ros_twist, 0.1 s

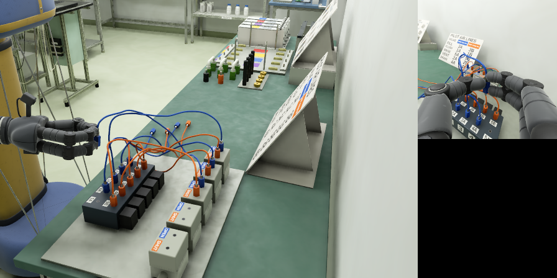R 755 -591 211, 92 38 -13, 40 -91 12, 2, tips 0 -15 159, 15 7 161, -15 12 161. Camera 1176 -1233 622, -22 84 -49, 97 26 2

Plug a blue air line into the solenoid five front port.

twist: {linear: {x: -0.026, y: -0.095, z: -0.198}, angular: {x: 0.21, y: -0.16, z: 0.05}}
gripper: {position: 0.000}
thumb: {thumb_x: 0.000, thumb_y: 0.000, thumb_z: 0.000}
index: {index_x: 0.000, index_y: 0.000, index_z: 0.000}
middle: {middle_x: 0.000, middle_y: 0.000, middle_z: 0.000}
